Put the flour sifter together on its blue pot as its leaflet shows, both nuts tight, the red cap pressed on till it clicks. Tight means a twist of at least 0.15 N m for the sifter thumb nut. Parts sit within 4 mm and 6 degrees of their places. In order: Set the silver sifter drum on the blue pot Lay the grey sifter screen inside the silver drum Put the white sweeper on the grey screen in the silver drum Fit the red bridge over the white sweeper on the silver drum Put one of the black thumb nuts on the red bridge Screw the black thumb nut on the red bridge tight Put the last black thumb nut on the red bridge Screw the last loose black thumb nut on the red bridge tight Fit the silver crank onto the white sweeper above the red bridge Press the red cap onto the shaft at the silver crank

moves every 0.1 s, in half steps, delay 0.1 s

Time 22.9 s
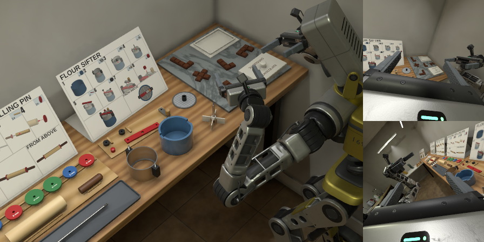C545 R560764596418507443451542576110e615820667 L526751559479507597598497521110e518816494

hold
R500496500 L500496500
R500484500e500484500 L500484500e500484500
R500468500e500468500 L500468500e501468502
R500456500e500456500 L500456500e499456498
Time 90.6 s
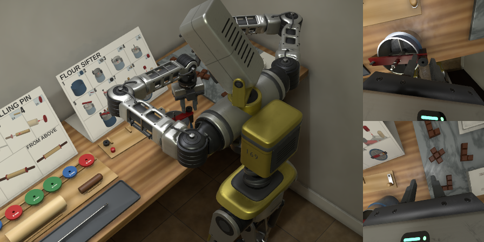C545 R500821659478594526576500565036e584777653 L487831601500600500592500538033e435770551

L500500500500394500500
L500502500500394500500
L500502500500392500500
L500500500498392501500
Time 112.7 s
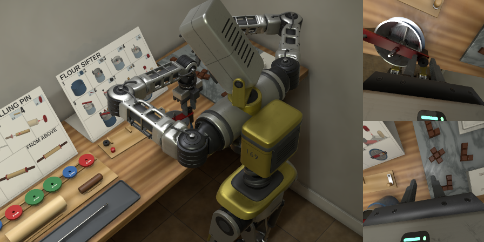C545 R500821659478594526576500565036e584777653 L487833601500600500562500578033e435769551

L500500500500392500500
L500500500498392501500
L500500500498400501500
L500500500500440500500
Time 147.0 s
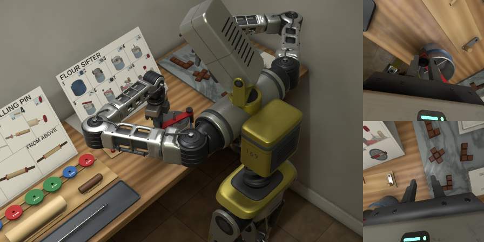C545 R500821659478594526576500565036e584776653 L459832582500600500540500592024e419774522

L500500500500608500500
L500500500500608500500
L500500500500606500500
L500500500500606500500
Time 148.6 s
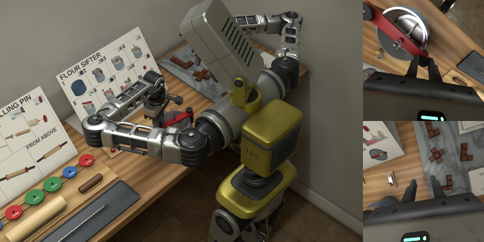C545 R500821659478594526576500565036e584776653 L459833582500600500448500415024e419773522

L500500500500608500500
L500500500500606500500
L500500500500606500500
Re500502500 L500500500500608500500e500494500
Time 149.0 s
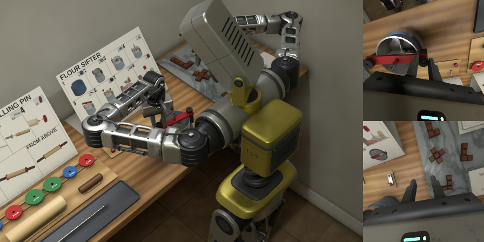C545 R500821659478594526576500565036e584776653 L459833582500600500402500480024e419773522

L500500500500600500500
L500500500500562500500
hold
hold
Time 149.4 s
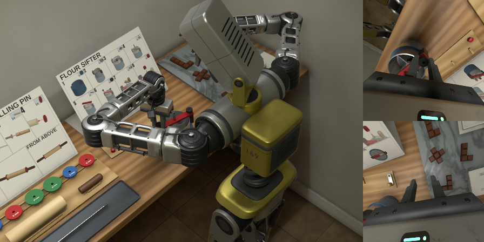C545 R500821659478594526576500565036e584777653 L459833582500600500407500537024e419773522

L500500500500500500500
L500500500500500500514
L500500500500500500508
hold
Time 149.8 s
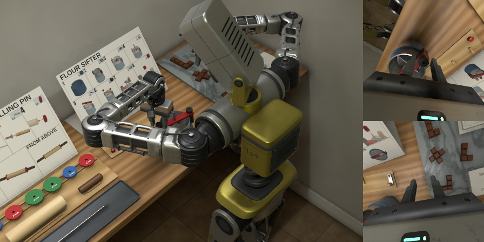C545 R500821659478594526576500565036e584777653 L459833582500600500407500537037e419773522

hold
L500500500500492500500
L500500500500454500500
L500500500500414500500
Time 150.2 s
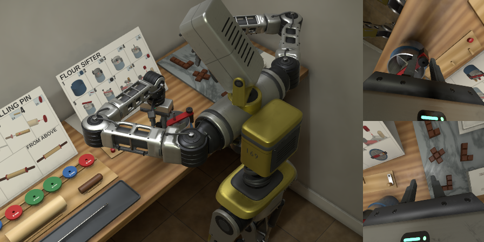C545 R500821659478594526576500565036e584777653 L459833582500600500405500530032e419773522

L500500500500396500500
Re500502500 L500500500500394500500e501496502
L500500500500394500500
L500500500500392500500
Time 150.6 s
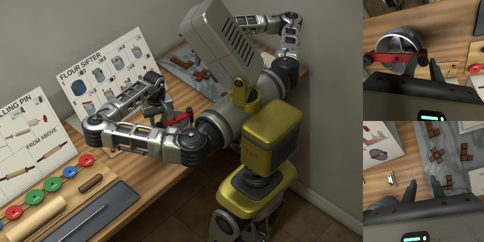C545 R500821659478594526576500565036e584777653 L459833582500600500411500455032e419773522

L500500500500392500500
L500500500500392500500
Re500502500 L500500500500392500500e500496500
L500502500500392500500
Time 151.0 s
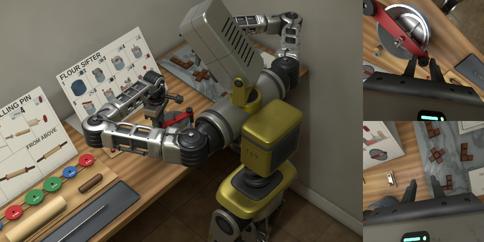C545 R500821659478594526576500565036e584777653 L459833582500600500473499404032e419773522

L500500500500392500500
L500500500500394500500
L500500500500394500500
L500500500500392500500e498498501
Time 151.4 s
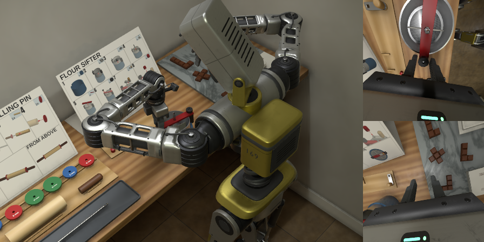C545 R500821659478594526576500565036e584777653 L459833582500600499552499414032e419773522

L500500500501392502500
L500500500501392502500
L500500500500392500500
Re500502500 L500500500500392500500e500498500
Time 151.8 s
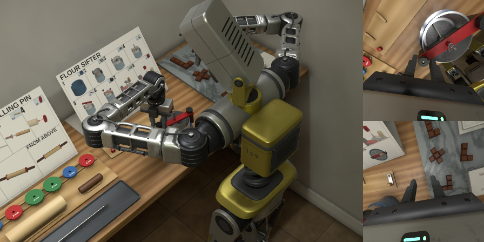C545 R500821659478594526576500565036e584777653 L459833582500600500598500480032e419773522

L500500500500394500500
L500500500500394500500
L500500500500392500500
L500500500500392500500
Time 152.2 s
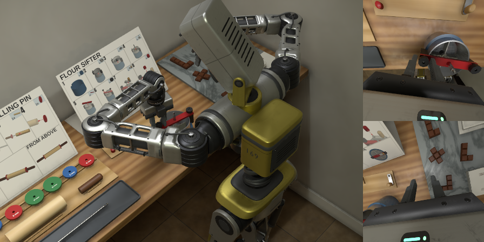C545 R500821659478594526576500565036e584777653 L459833582500600500581500558032e419774522

L500500500500392500500e498496501
L500500500500392500500
L500500500500394500500
L500500500498400501500
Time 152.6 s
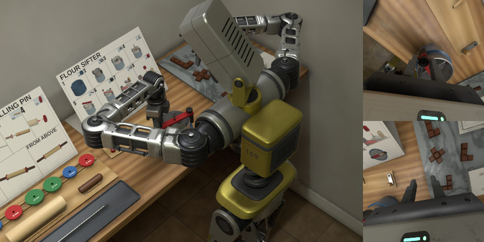C545 R500821659478594526576500565036e584777653 L459833582500600500512500599032e419774522

L500500500498438501500
L501500502500480500500
hold
L500500500500500500482
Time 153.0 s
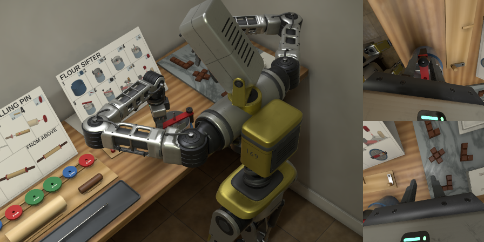C545 R500821659478594526576500565036e584777653 L459833582500600500475500597032e419774522

hold
hold
hold
L500500500500508500500
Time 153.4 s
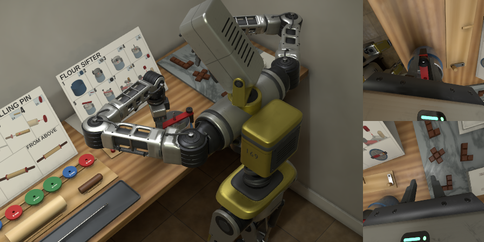C545 R500821659478594526576500565036e584777653 L459833582500600500475500597023e419774522

L500500500500544500500
L500500500500582500500
L500500500500598500500e498494501
L500500500500602500500
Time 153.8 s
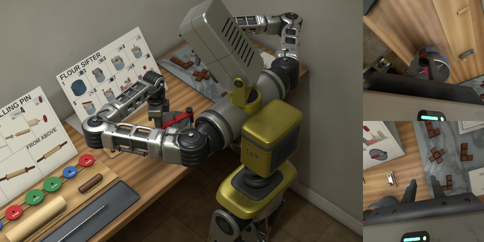C545 R500821659478594526576500565036e584777653 L459833582500600500517500599023e419774522

L500500500500604500500
L500500500500602500500
L500500500500602500500
L500500500500604500500
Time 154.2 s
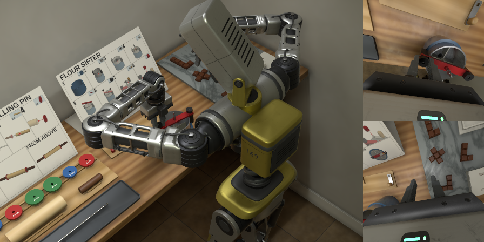C545 R500821659478594526576500565036e584777653 L459833582500600500581500558023e419774522

L500500500500604500500e498496501
L500500500500602500500
L500500500500602500500
L500500500500602500500
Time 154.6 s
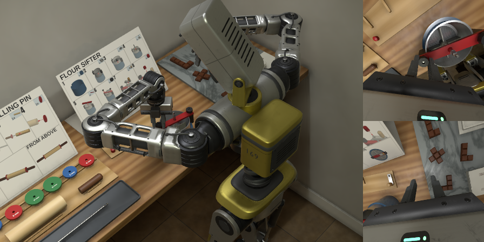C545 R500821659478594526576500565036e584777653 L459833582500600500599500483023e419774522

L500500500500602500500
L500500500500602500500e498496501
L500500500500604500500
L500500500500604500500
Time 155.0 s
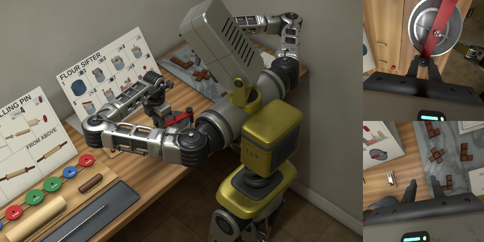C545 R500821659478594526576500565036e584777653 L459833582500600500558500419023e419774522

L500500500500602500500
L500500500500602500500
Re500502500 L500500500500602500500e500494500
L500500500500602500500
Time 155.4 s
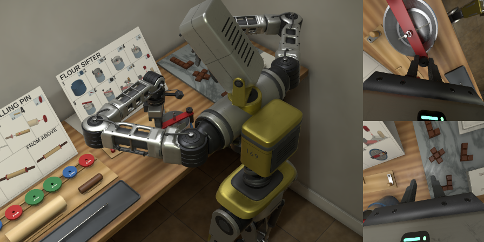C545 R500821659478594526576500565036e584777653 L459833582500600500483500401023e419774522

L500500500500604500500
L500500500500604500500
L500500500500602500500
L500500500500602500500
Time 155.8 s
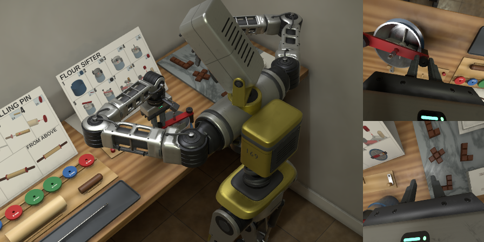C545 R500821659478594526576500565036e584778653 L459833582500600500413500450023e419773522

L500500500500602500500
L500500500500596500500e500496500
L500500500500560500500
L500500500500522500500
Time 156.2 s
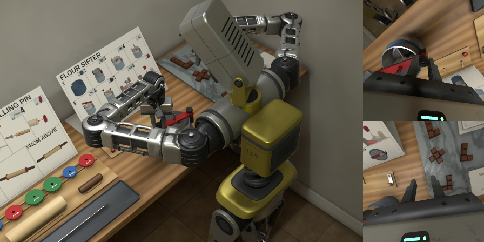C545 R500821659478594526576500565036e584777653 L459833582500600500400500509023e419773522

L500500500500506500500
hold
L500500500500504500515
L500500500500504500512
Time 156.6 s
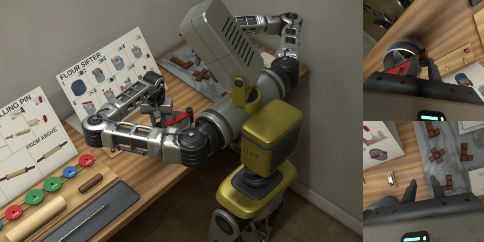C545 R500821659478594526576500565036e584777653 L459833582500600500401500513024e419773522

hold
L500500500500500500500
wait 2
L500500500500454500500
L500500500500408500500
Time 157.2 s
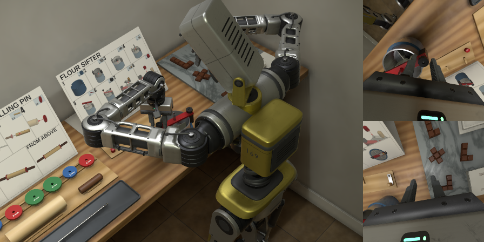C545 R500821659478594526576500565036e584777653 L459833582500600500401500514035e419773522

Re500502500 L500500500500392500500e500496500
L500500500500390500500
L500500500500390500500
L500500500500392500500
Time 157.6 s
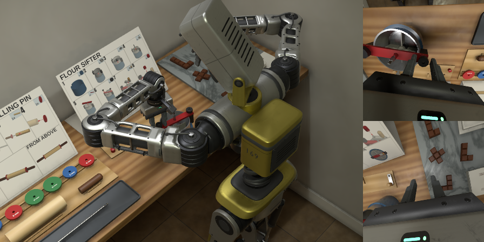C545 R500821659478594526576500565036e584778653 L459833582500600500419500441035e419773522

L500500500500392500500
R497502497e498500501 L500500500500390500500e500498500
R480510490e478498504 L500500500500390500500
R461520478 L500500500500390500500
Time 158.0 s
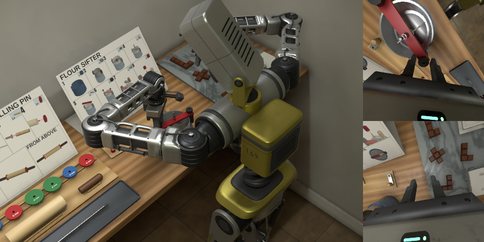C545 R500821659478594526576500565036e584778653 L459833582500600500489500401035e419773522

R441532468 L500502500500392500500
R428540458500502500500 L500500500500392500500
R424542456 L500500500500390500500e499498498
R424544456 L500496500500396500500
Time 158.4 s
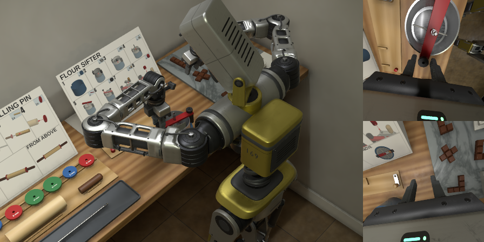C545 R488828652478594526576500565036e570780654 L459833582500600500566500425035e419774522

R424544456500502500500 L497474499502432499500
R424544456e416520481 L491454500505468497500
R427546457e421518477 L472456502508480498500
R431546461501500502500 L450470501510478498497
